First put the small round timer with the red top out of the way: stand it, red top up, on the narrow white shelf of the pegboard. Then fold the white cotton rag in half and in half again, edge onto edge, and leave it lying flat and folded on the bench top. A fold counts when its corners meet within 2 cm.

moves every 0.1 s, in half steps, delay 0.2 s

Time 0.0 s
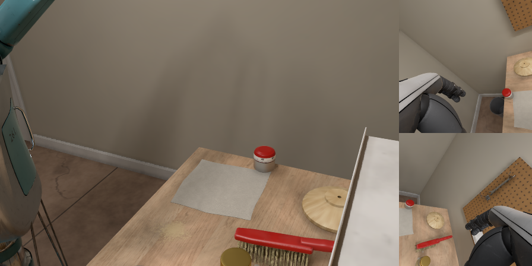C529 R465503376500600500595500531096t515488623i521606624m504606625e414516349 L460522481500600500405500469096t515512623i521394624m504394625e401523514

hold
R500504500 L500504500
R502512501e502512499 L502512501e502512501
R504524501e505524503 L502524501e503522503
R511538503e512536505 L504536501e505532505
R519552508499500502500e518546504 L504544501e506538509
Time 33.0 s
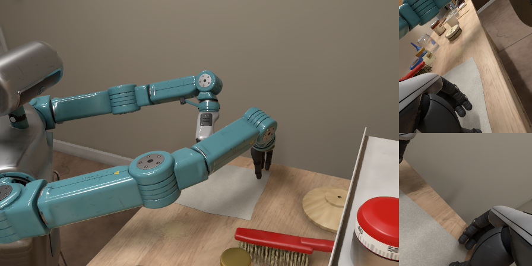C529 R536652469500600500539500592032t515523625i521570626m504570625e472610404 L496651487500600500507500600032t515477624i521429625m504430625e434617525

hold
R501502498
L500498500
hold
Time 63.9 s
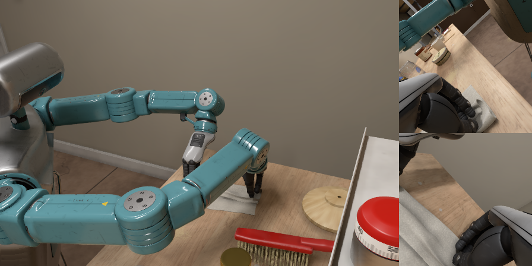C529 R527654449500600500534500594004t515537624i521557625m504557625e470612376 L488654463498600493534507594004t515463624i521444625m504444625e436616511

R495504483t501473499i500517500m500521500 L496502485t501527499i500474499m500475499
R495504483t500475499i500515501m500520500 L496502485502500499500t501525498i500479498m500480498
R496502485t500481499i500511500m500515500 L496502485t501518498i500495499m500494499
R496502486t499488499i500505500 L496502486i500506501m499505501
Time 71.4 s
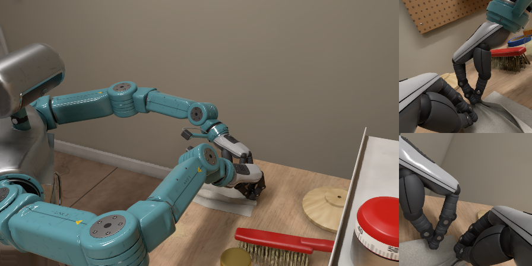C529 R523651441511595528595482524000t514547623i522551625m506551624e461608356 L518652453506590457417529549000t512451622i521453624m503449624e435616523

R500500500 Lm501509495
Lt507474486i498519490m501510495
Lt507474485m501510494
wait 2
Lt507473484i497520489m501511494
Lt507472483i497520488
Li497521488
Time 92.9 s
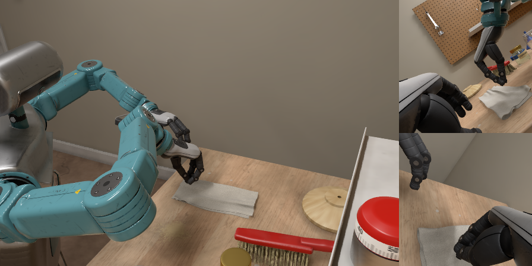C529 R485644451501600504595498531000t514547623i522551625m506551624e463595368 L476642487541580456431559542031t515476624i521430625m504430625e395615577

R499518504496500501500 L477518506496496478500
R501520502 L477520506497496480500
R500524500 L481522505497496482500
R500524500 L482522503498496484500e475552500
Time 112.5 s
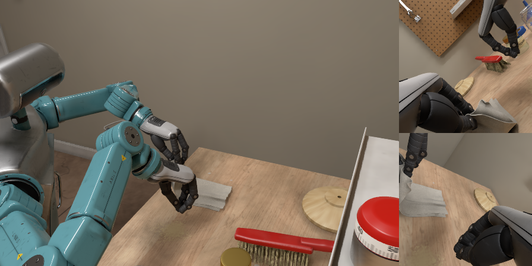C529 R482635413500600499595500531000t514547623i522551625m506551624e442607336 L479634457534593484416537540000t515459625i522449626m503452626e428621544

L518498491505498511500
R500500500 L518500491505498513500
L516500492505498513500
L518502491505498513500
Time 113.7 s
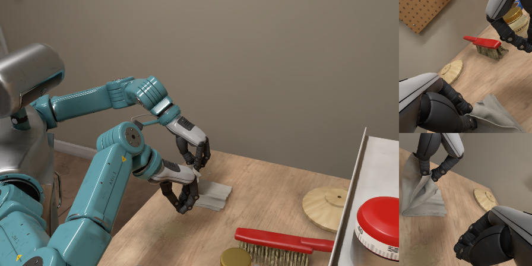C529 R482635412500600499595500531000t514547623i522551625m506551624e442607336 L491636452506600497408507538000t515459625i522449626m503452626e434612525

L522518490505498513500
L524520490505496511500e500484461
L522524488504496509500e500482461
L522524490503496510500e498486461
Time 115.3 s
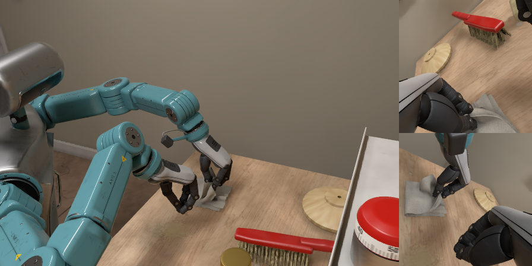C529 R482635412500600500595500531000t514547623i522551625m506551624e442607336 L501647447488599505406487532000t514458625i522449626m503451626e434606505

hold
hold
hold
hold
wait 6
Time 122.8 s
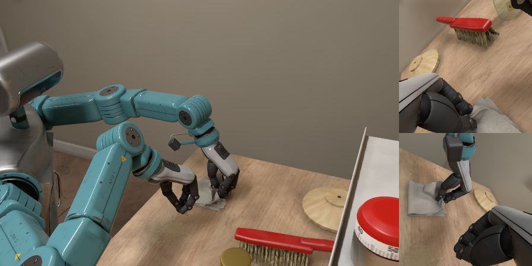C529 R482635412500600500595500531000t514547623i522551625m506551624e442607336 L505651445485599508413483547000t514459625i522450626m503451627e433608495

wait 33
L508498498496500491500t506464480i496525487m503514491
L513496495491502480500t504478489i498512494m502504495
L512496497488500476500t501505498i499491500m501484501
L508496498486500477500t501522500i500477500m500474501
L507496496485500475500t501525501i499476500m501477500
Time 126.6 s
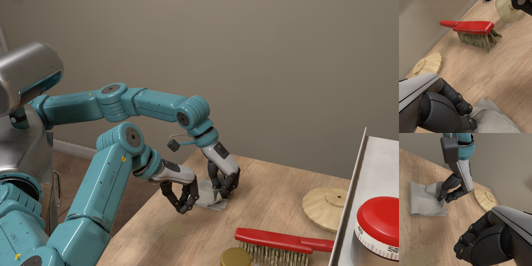C529 R482635412500600500595500531000t514547623i522551625m506551624e442607336 L507651445492600505413491548000t514459624i522449626m503450626e434608500

L507498496485502475500i499482499m501487498
L507498496486502477500t500508500i499493499
L509498496488500478500t500501500i499499500e501514535
L509498496492500486500
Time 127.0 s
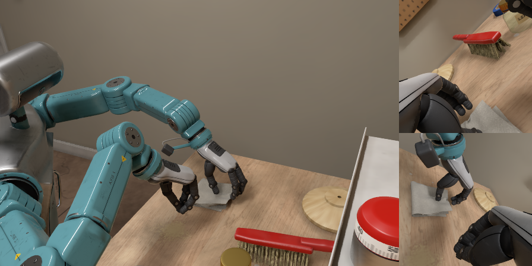C529 R482635412500600500595500531000t514547623i522551625m506551624e442607336 L509650443512599494413514548042t515482625i521425625m504425625e435608514

L510500497i500501500
L509498496
L507500494
L509502496
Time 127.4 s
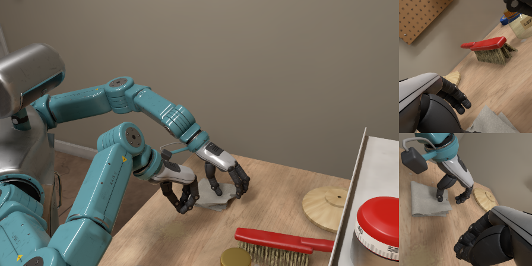C529 R482635413500600500595500531000t514547623i522551625m506551624e442607336 L511650443521597489415523547042t515482625i521425625m504424625e435610517

L508502498
L503500497
hold
hold
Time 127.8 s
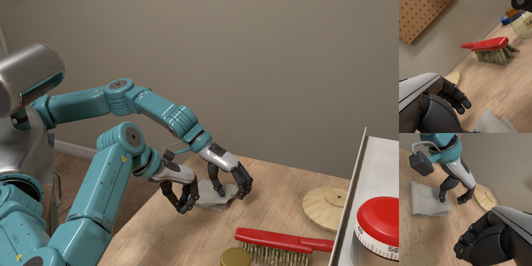C529 R482635412500600499595500531000t514547623i522551625m506551624e442607336 L513650442521597489415523547042t515481625i521425625m504424625e435611514

hold
L500502500
L498504501
L496504501
L494502502
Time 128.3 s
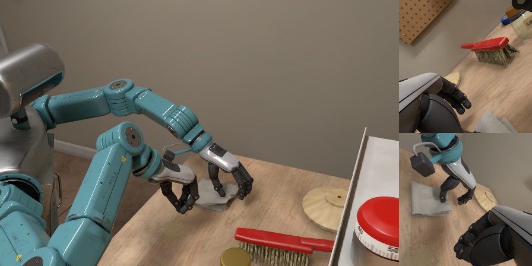C529 R482635412500600500595500531000t514547623i522551625m506551624e442607336 L513650441521597489415523547042t515481625i521425625m504424625e435611514

L492500502
L492500502
L492500502
L492500502
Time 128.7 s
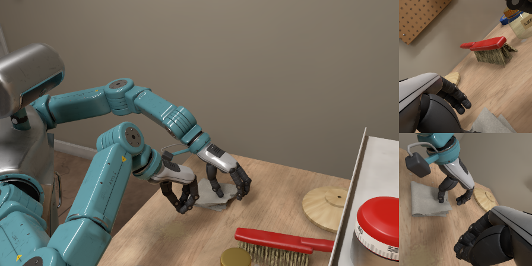C529 R482635412500600500595500531000t514547623i522551625m506551624e442607336 L511650442521597489415523547042t515481625i521425625m504424625e435611516

L490500503
L492500502
L492500500
L494500500
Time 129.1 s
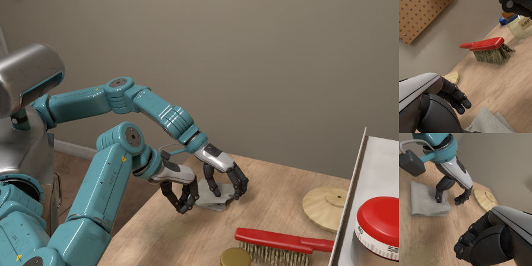C529 R482635412500600500595500531000t514547623i522551625m506551624e442607336 L510650442521597489415523547042t515481625i521425625m504424625e435610517

hold
hold
hold
L502492501
L503486503
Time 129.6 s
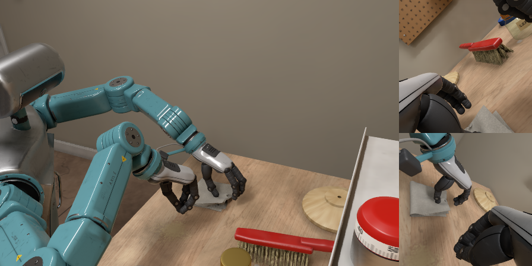C529 R482635412500600500595500531000t514547623i522551625m506551624e442607336 L509650442521597489415523547042t515481625i521425625m504424625e435610518

L505486505
L508490508
L511496510
L511498512
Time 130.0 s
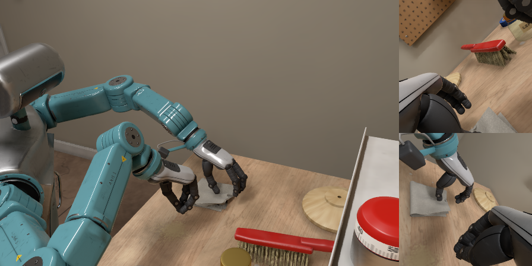C529 R482635412500600500595500531000t514547623i522551625m506551624e442607336 L510648443521597489415523547042t515481625i521425625m504424625e435609518

L514500513
L519498516
L518500514
L518500512
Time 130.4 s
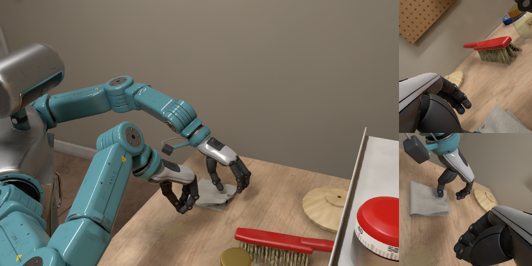C529 R482635412500600500595500531000t514547623i522551625m506551624e442607336 L513647446521597489415523547042t515481625i521425625m504424625e435610518

L513500511
L511500510
L508506508
L507512504
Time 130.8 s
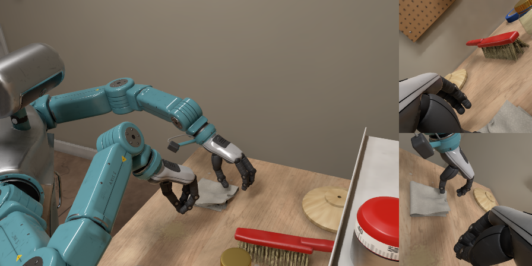C529 R482635412500600500595500531000t514547623i522551625m506551624e442607336 L516647448520597489415523547042t515481625i521425625m504424625e435611518

L507518504
L505520503
L499514502
L492506502
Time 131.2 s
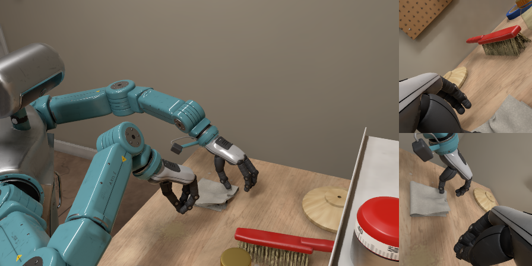C529 R482635412500600500595500531000t514547623i522551625m506551624e442607336 L517650449521597489415523547042t515481625i521425625m504424625e435613517

L491500504
L491498504
L491498504
L490498503e496490509
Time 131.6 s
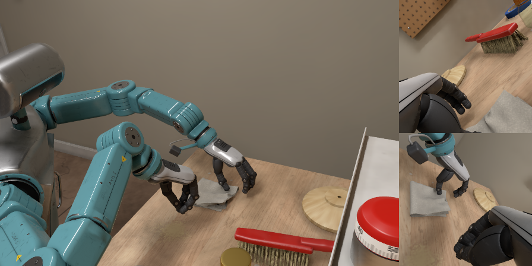C529 R482635412500600500595500531000t514547623i522551625m506551624e442607336 L516651450521597489415523547042t515481625i521425625m504424625e435613519

L492500502
L492500502
L493502504
L493500504
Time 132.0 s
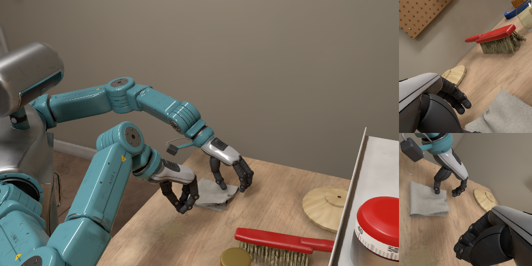C529 R482635412500600500595500531000t514547623i522551625m506551624e442607336 L514651451521597489415524547042t515481625i521425625m504424625e435612521

hold
hold
hold
L494500502
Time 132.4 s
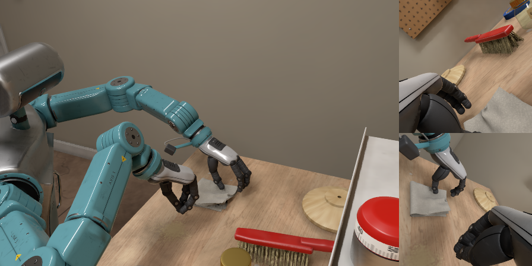C529 R482635412500600500595500531000t514547623i522551625m506551624e442607336 L513651451521597489415523547042t515481625i521425625m504424625e434612523

L486500504
L486500508
L486500508
L485500506
L485500506
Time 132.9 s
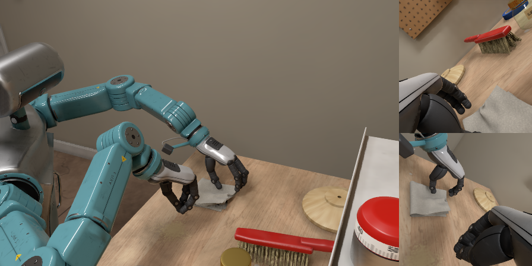C529 R482635412500600500595500531000t514547623i522551625m506551624e442607336 L511651452521597489415523547042t515481625i521425625m504424625e434611525

L486502508
L487500507
L487500505
L486498504
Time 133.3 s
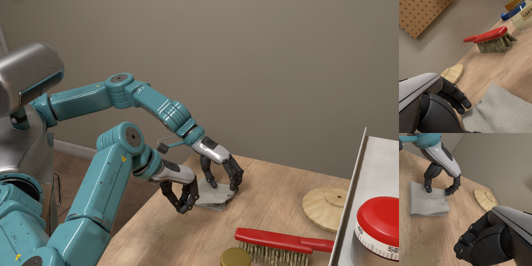C529 R482635412500600500595500531000t514547623i522551625m506551624e442607336 L508651453521597489415523547042t515481625i521425625m504424625e433611529

L485500506
L485500506
L485500506
L486500508
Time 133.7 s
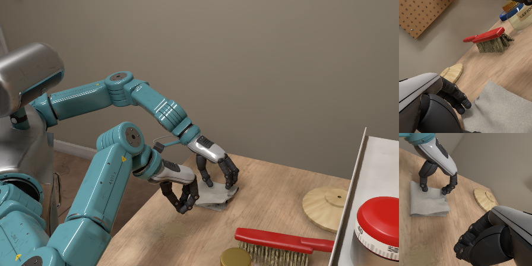C529 R482635412500600500595500531000t514547623i522551625m506551624e442607336 L505651455521597489415523547042t515481625i521425625m504424625e432610531

L486500508
L487500505e495492512
L492500502
hold
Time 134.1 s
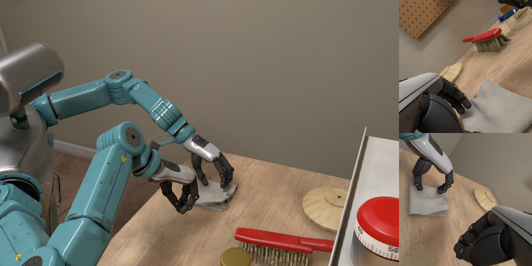C529 R482635413500600500595500531000t514547623i522551625m506551624e442607336 L502651456521597489415523547042t515481625i521425625m504424625e431610534

L498502501500500500500
hold
hold
L500494500
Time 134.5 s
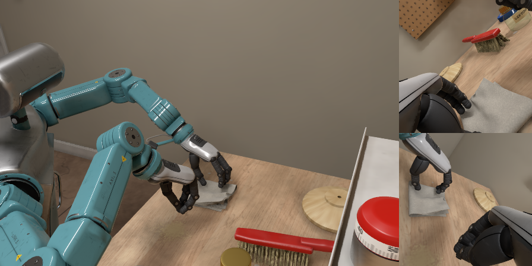C529 R482635412500600500595500531000t514547623i522551625m506551624e442607336 L501651457521597489415524547042t515481625i521425625m504424625e431609535

L498486501
L498478499
L498474499
L498482499
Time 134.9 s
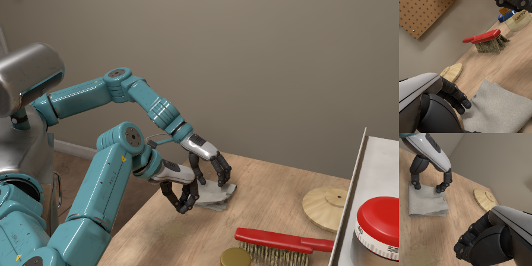C529 R482635412500600500595500531000t514547623i522551625m506551624e442607336 L501650457521597489415524547042t515481625i521425625m504424625e430609536

hold
hold
hold
L501498498t500495500i500504500m500504500
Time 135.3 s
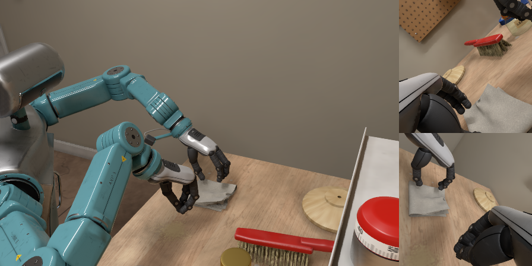C529 R482635412500600500595500531000t514547623i522551625m506551624e442607336 L500646456521597489415524547042t515481625i521425625m504424625e430607535

L502494493501500502500
L502494483501500504500t500495500i500504500m500504500
L501496473503500505500t500495500i500504500m500504500
L501498463t500495500i500504500m500504500
L501500458503500503500t500495500i500504500m500504500
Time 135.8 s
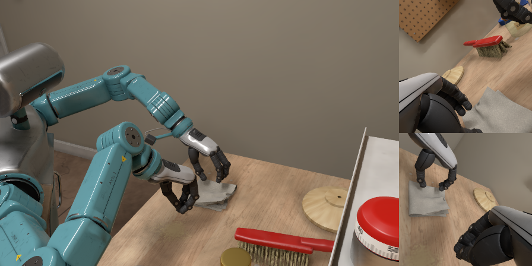C529 R482635412500600499595500531000t514547623i522551625m506551624e442607336 L500646454519598490415522547032t516476625i521429625m504429625e431607533

L502500460503500503500t499495499i500504500m500504500
L503500464501500504500t499495499i500504500m500504500e506492459
L505506472501500504500t500496500i500504500m500504500
L505510480i500504500m500504500
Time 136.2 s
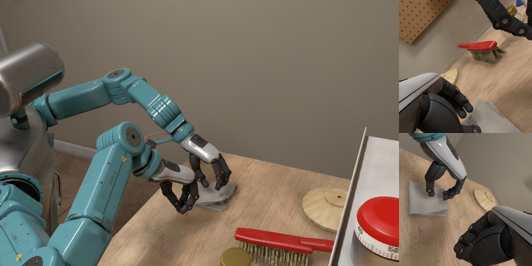C529 R482635412500600499595500531000t514547623i522551625m506551624e442607336 L500646446516598492414518548021t515470624i521435625m505434625e433606525

L505516488t500497500i500504500m500504500
L507512494t500496500i500504500m500504500
L502510493t500496500i500504500m500505500
L502510493t500496500i500504500m500505500
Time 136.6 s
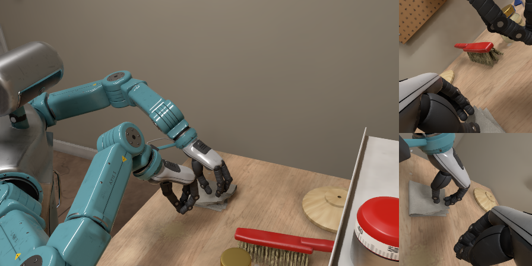C529 R482635413500600499595500531000t514547623i522551625m506551624e442607336 L502648442514599492414516548013t515467624i521439625m505439625e434606519

L505510495t500496500i500505500m500505500
L505510495t500496500i500505500m500505500
L504508493t500496500i500505500m500505500
L502508493t500496500i500505500m500505500
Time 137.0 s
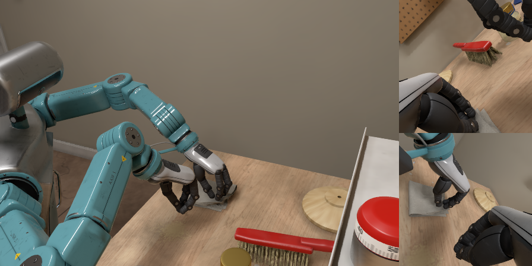C529 R482635412500600500595500531000t514547623i522551625m506551624e442607336 L502650441515599492414517548002t515462624i521445625m505445625e434607518

L502508493t500495500i500505499m500505500
L502508493t500495500i500506499m500505500
L502508493t500494500
L502508493t501492497i499506498m500502498
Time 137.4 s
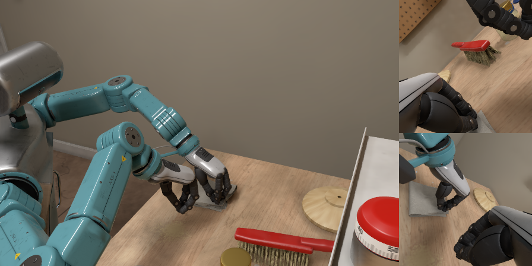C529 R482635413500600499595500531000t514547623i522551625m506551624e442607336 L503652439515599492414517548000t515459625i521449626m505450626e435609516

L503504495t502477490i498515494m500507496
L501502498t504463482i497525488m501513493
Lt505461479i497528485m501514492
hold
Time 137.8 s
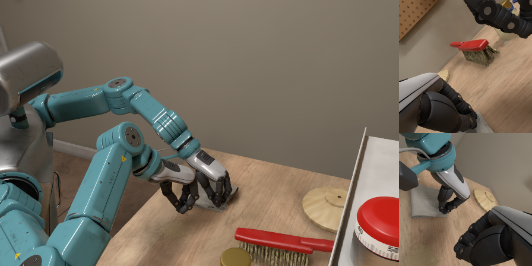C529 R482635412500600500595500531000t514547623i522551625m506551624e442607336 L503653438515599492414517548000t514456625i521450626m504452625e435610515

Lm502512493
Li496525486
hold
L500502500
Lt507465481
L500504500
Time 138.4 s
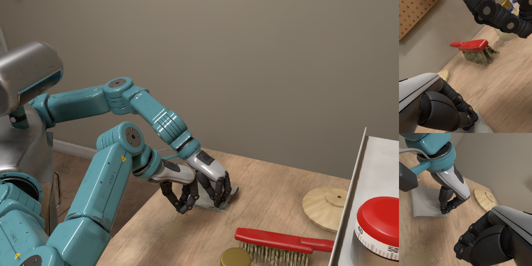C529 R482635412500600500595500531000t514547623i522551625m506551624e442607336 L503653438515599492414517548000t513452624i522452625m503454625e435610515

L500504500
L500504500t507465480
L500504500
hold
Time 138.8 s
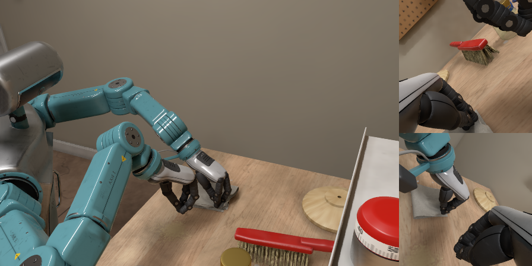C529 R482635412500600500595500531000t514547623i522551625m506551624e442607336 L503654438515599492414517548000t513452624i522453625m503454625e435610515

L500504500
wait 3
L502494501
L502484501
L500476500
L498474501
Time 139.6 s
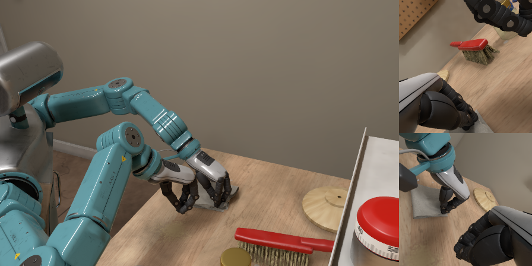C529 R482635412500600500595500531000t514547623i522551625m506551624e442607336 L504653438515599492414517548000t513452624i522453625m503454625e435610515

L498480507
L497486513
L495492520
L491494529t502505501i499497501m501496501
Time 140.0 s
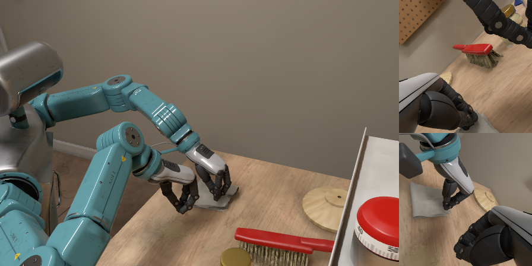C529 R482635412500600500595500531000t514547623i522551625m506551624e442607336 L503648439515599492414517548000t513452624i522453625m503454625e434608515

L490498540
L487500547m501497500
L485502547t501501500m500498500e488494549
L487500545t501497498i500504498m500500499
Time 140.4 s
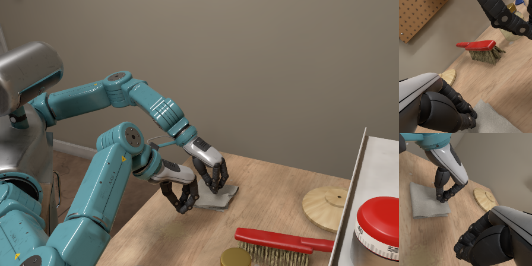C529 R482635412500600500595500531000t514547623i522551625m506551624e442607336 L501647446515599492414517548000t514456625i521448626m504451625e434607522

L490500540t502491497i499508497m500502499
L494500531t503482492i498514494m500505497
L496500518t504473487i498520491m501508496
Lt504480491i499516493m501505497
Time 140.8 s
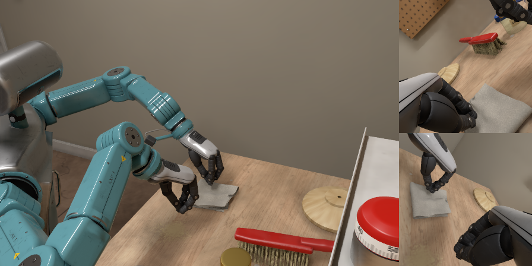C529 R482635413500600500595500531000t514547623i522551625m506551624e442606336 L499647455515599492414517548000t514455624i521448626m504451625e431607531

Li500516493
Lt504483492i500515493
Lt504482492i501516493
Lt504479490i501518492m500506496
Lt504477489i499519491m500507496
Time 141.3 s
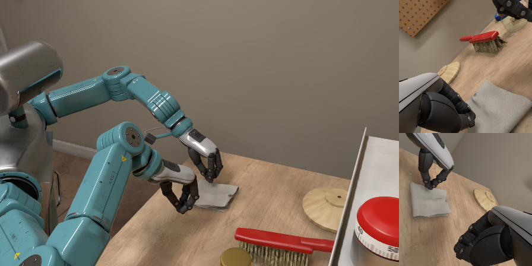C529 R482635413500600500595500531000t514547623i522551625m506551624e442606336 L499647456515599492414517548000t513454623i519448626m505451625e431607533

hold
hold
Lt505479490i500518492m501506497
Lt505480491
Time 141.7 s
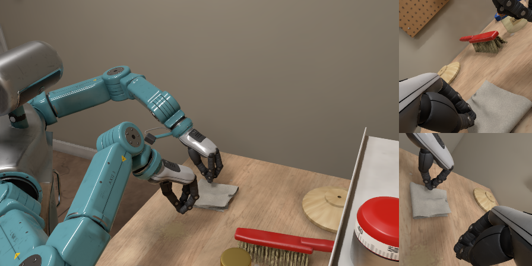C529 R482635413500600500595500531000t514547623i522551625m506551624e442606336 L499647456515599492414517548000t513453623i520448626m504451624e431607533

hold
Lt504481491i499517492
Lt504482492i499516493m501506497
hold
Lt503482491
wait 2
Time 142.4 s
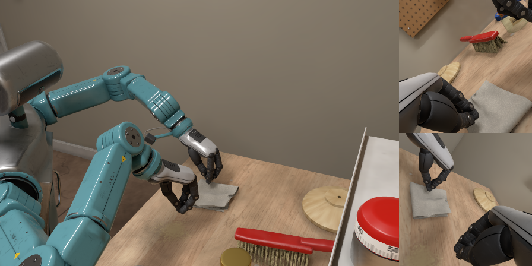C529 R482635412500600500595500531000t514547623i522551625m506551624e442606336 L499647456515599492414517548000t515452623i524450625m505451625e431607533

Lt503482491i495515493
Lt503481491
Lt503482491
Li494510495
Lt502484492
Lt503483491i496511494m500507496
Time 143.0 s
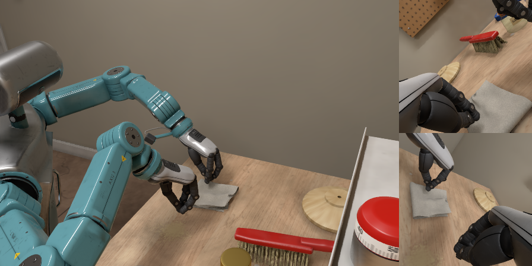C529 R482635412500600500595500531000t514547623i522551625m506551624e442606336 L499647456515599492414517548000t515450622i525454624m505451625e431607533

Lt505480490i499515492m500509495
Lt507478489i500516492m501511494
Lt507476488i500517492
Lt506477488i498516492
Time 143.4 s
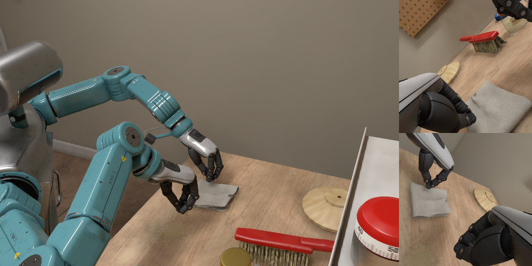C529 R482635412500600500595500531000t514547623i522551625m506551624e442606336 L499647456515599492414517548000t511450622i519453624m504449626e431607533

Lt504480489i497514492
Lt504483492i498512494m499509496
Lt504481490i498513493m499510495
L502500501t505480489i498515492
L505504503t505482491i499513494
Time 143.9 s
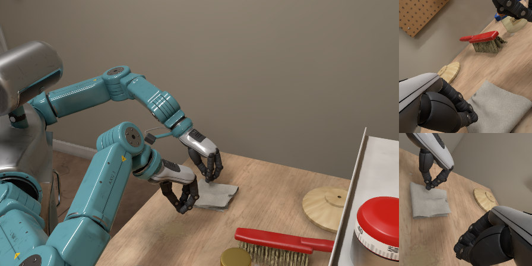C529 R482635412500600500595500531000t514547623i522551625m506551624e442606336 L499647456515599492414517548000t514450622i521453624m506449626e431607533

L507508504t505481490i499514493
L507512504t505481490
L505512505t505483491i498512494m500510495
L503514503t505482491i498513494
